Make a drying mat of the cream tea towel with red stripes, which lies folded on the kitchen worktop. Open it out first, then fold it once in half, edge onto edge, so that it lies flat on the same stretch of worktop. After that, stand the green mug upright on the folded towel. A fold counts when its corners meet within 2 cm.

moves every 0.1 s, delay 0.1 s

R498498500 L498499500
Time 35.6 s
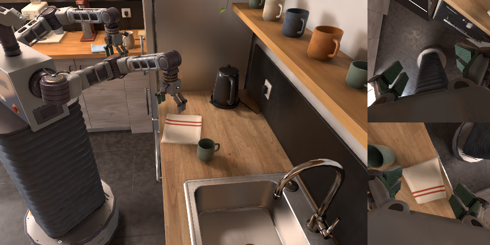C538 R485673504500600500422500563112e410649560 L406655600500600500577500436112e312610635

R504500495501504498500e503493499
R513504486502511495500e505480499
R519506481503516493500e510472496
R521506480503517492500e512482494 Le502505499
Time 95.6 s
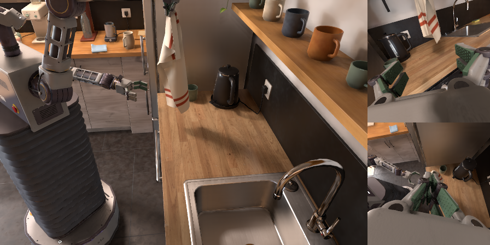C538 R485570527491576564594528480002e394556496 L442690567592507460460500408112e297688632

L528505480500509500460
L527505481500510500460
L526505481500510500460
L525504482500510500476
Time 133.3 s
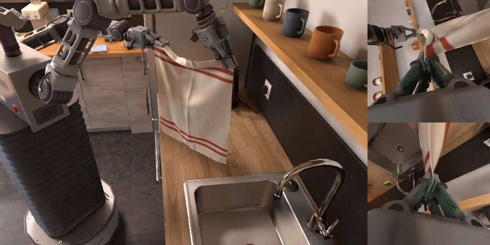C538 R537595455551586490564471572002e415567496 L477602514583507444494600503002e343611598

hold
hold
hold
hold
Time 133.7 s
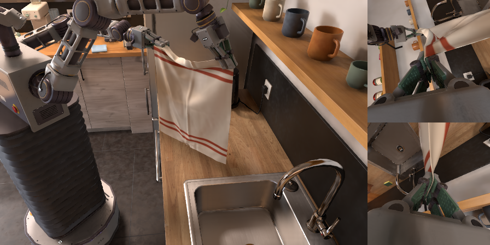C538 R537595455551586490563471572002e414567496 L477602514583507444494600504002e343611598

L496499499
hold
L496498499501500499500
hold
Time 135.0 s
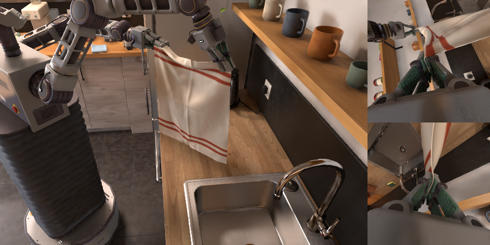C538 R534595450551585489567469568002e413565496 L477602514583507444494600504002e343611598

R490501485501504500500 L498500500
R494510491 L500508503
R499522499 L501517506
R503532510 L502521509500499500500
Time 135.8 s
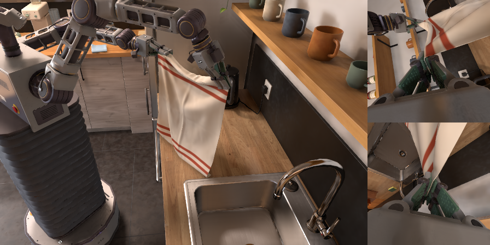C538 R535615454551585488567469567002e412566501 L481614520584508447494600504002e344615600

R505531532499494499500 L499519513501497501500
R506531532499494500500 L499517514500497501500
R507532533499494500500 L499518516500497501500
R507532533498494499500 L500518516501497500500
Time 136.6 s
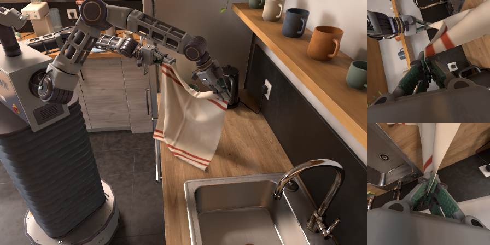C538 R542644482554584493554472579002e414571512 L484631534588510454491599504002e343629607

R506532532499494499500 L500518515501497501500
R506531533499494499500 L500518515501497500500
R506531533498494499500 L500517516500497500500
R506531532498493499500 L501516517500498501500
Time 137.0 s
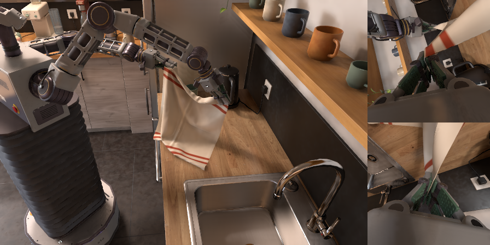C538 R545659497555584496547473584002e418576516 L485639542590512458490599505002e342635610

R506531532499493499500 L501517516501498501500
R506531532499494499500 L500517515501497500500
R506531532498494499500 L499517514501497500500
R506531532498494499500 L500517516500497501500
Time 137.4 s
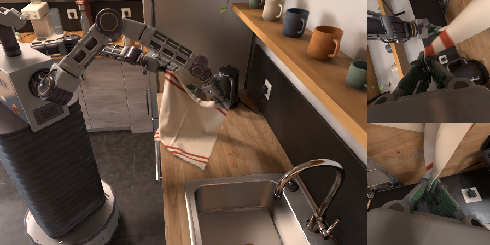C538 R549674511556583499539475589002e423582520 L487647549591513461488599505002e341641612

R506531532499494499500 L500517517500497501500
R506531533499493499500 L499518516501497501500
R506530533499493499500 L499517515501497501500
R506530533498493499500 L499517514500497501500
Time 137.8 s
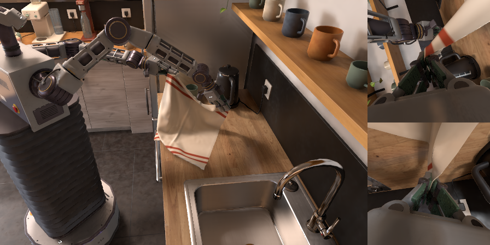C538 R552689525556583502530477593002e428592525 L488655557593514465487599505002e340647613

R507530534497493499500e512538516 L498518515500497501500
R507528535497493499500e511541517 L498519516501497501500
R507528535497492499500 L498518516501496501500
R506526534497493499500 L498518515500496501500
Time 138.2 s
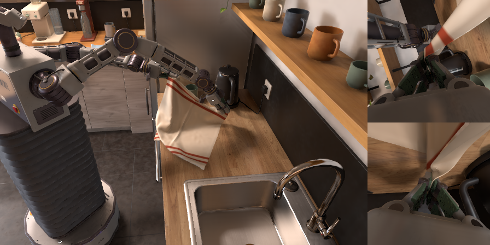C538 R556703540556583504520482596002e433605531 L489663564594516470485599505002e339653614

R505524530497494499500 L498518514500497501500
R504518525498494500500 L498517515501497501500
R503513518499495500500 L497516513501497501500
R501505509 L497509507500498500500
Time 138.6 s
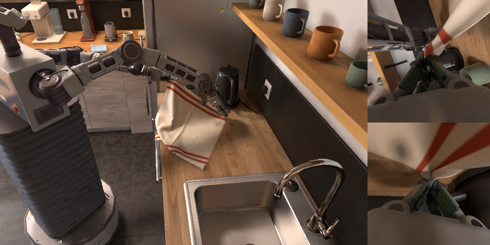C538 R559713553555583506512485598002e435620535 L489672571595518475483598505002e337659614

R499500502500499499500 L497502502
R498497499
hold
hold
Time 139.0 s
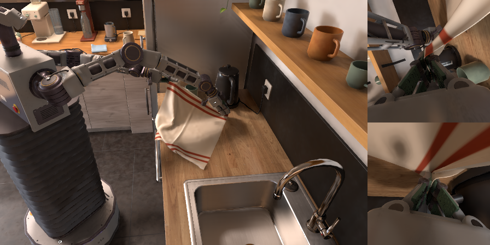C538 R559715554556583506510485598002e436622535 L489674572595518476483598504002e336662614

hold
R499498499 L498498499
L498498499
hold
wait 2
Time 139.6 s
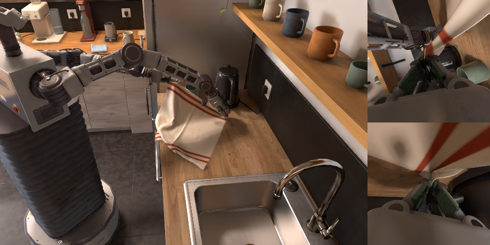C538 R560715554556583506510485598002e436623535 L489674572595518476483598504002e336662614

R499498499
L497501500
R496498500 L494514505500498501500
R494499502 L490528510500497501500
R494499504 L487535513501497501500
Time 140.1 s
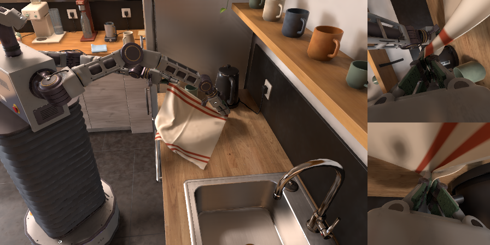C538 R559715554556583506510485598002e436622535 L488678574596519478482598504002e336664614

R494499504 L487535513501496501500
R494498503 L488535511500496501500
R494498503 L489534511500496501500
R494499502 L491529510501497501500
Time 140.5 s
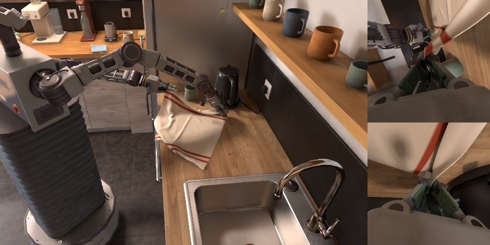C538 R557715556556583506510486598002e435622536 L484694580596520483480598503002e330677613

R494500502 L492522508501498501500
L495512505500499501500
hold
hold
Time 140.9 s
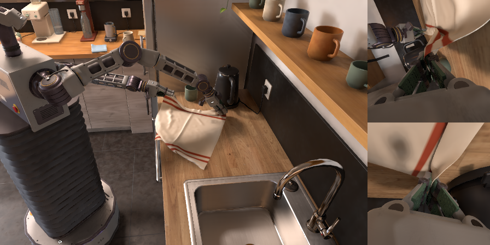C538 R556716557556583506510486598002e434621537 L482703583597521486479598503002e327684612

hold
hold
L497498499
R498497500
R497497500
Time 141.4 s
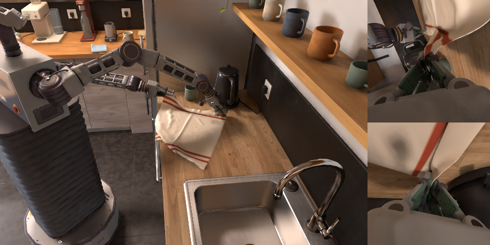C538 R556716557556583506510486598002e434621537 L482703583597522486479598503002e327684612

hold
hold
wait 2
R498497500500500500530
hold
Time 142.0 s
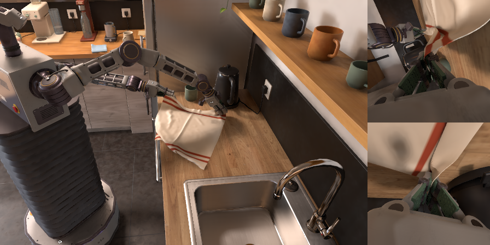C538 R556716557556583506510486598002e434621537 L482703583597522486479598503002e327684612

hold
hold
hold
hold
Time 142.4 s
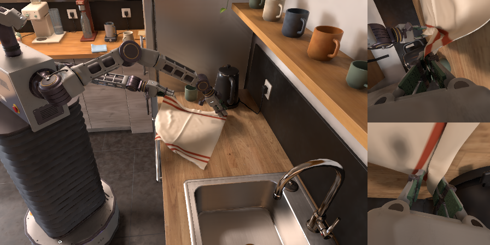C538 R556716557556583506510486598032e434621537 L482703583597522486479598503002e327684612

R498496499
R498494499
R498483499
R496467499
R494458493499503500500
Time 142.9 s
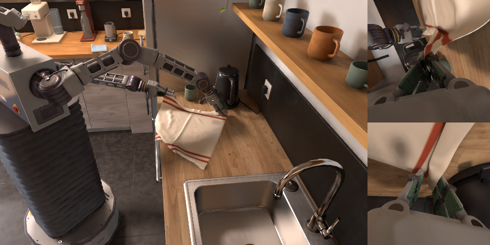C538 R556711557556583506510486598032e433619537 L482703583597522486479598503002e327684612

R491461481499507501500
R488471467498512503500
R487481457497515504500
R486487452497517504500
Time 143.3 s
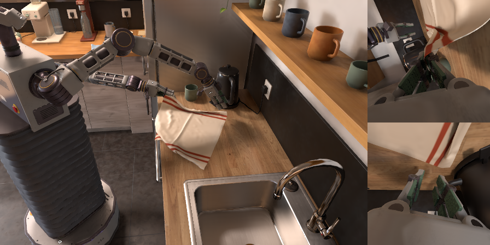C538 R552697547554584498523488597032e428609539 L481702583597522486479598503002e327684612

R486488450497518504500
R485489450496518504500
R485489450496518504500
R484491450497518504500
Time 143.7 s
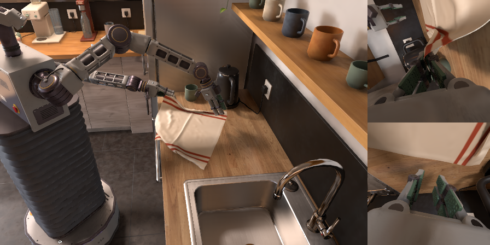C538 R547693526546587481547494588032e425606540 L482703583597522486479598503002e327684612

R484493450497518504500
R483497450498517503500
R482501450500515502500
R480504450500514501500e507505496
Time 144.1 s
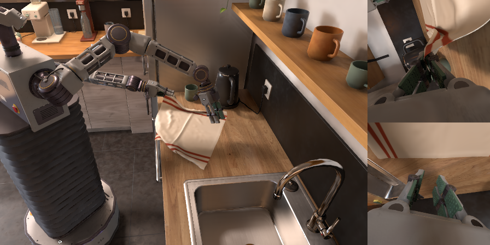C538 R540692504535588468568499573032e425605540 L482703583597522486479598503002e327684612

R480505452500514501500
R480506453501514501500
R480507452501514501500
R480507451501514501500
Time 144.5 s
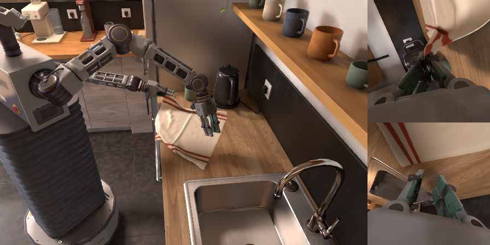C538 R532695483527589463582499557032e427605537 L482703583597522486479598503002e327684612

R480507453501514501500
R479507453501514501500
R479507453500514501500
R484504464500511500500
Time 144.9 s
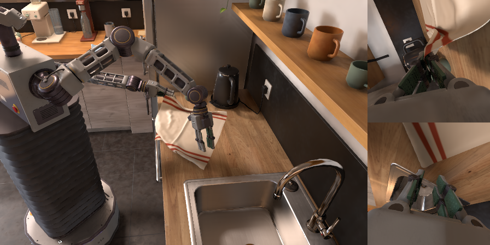C538 R524699462517590460592500539032e432605531 L482703583597522486479598503002e327684612

R492501483500505500500
R497498496
hold
hold
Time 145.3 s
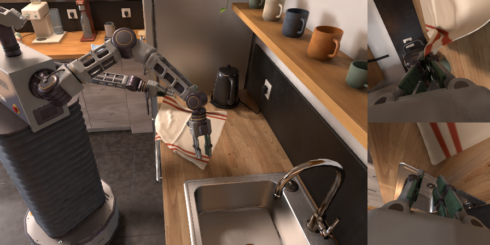C538 R521700455514590459595500532032e435605528 L482703583597522486479598503002e327684612

R497508504 L495497486
R496519506 L491496473
R496523507 L489494468
R496522507 L489495469
